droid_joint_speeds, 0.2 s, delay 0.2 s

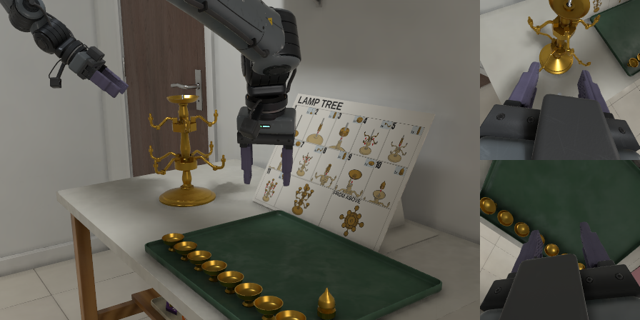R joints -38 22 0 111 -38 -51 17, 217 -259 184, 19 16 -97, 55 -83 -3, 58. L joints -3 80 -60 109 5 10 41, 315 313 289, 47 -60 -64, -79 -62 0, 60. Torso joints 760. Base. Camera -497 -855 450, 71 66 -25, 67 -74 -2

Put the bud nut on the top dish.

[-0.05, 0.12, 0.18, -0.29, -0.05, 0.16, 0.00, 0.47, 0.00, 0.00, 0.00, 0.00, 0.00, 0.00, 0.00, 0.36, 0.000, 0.000, 0.000, 0.00]
